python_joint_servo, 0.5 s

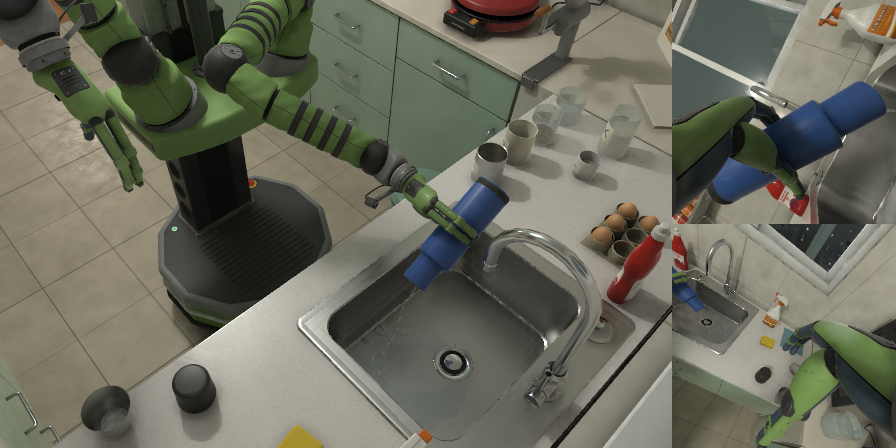R joints 19 -10 1 100 -5 48 -23, 498 -471 453, 0 0 -100, 100 0 0, 118, tips 15 -28 141, 23 110 144, 6 110 144. L joints -65 104 -78 99 27 -39 22, 819 50 141, 80 31 -51, -60 44 -67, 77, tips 15 4 146, 23 -87 144, 6 -88 144. Torso joints 498. Camera 1202 -651 1046, -48 44 -76, 67 74 1
right.servo_j([0.340, -0.167, 0.022, 1.749, -0.093, 0.843, -0.398])
right.gripper.move(0.118)
right.move_thumb(0.015, -0.028, 0.141)
right.move_index(0.023, 0.110, 0.144)
right.move_middle(0.006, 0.110, 0.144)
left.servo_j([-1.128, 1.809, -1.354, 1.724, 0.477, -0.681, 0.389])
left.gripper.move(0.077)
left.move_thumb(0.015, 0.004, 0.146)
left.move_index(0.023, -0.087, 0.144)
left.move_middle(0.006, -0.088, 0.144)
torso.move(0.498)

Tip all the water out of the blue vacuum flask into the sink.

right.servo_j([0.339, -0.167, 0.023, 1.746, -0.094, 0.846, -0.397])
left.servo_j([-1.169, 1.826, -1.382, 1.700, 0.481, -0.605, 0.105])
left.gripper.move(0.061)
left.move_thumb(0.015, -0.023, 0.149)
left.move_index(0.022, -0.059, 0.139)
left.move_middle(0.006, -0.073, 0.141)
torso.move(0.496)
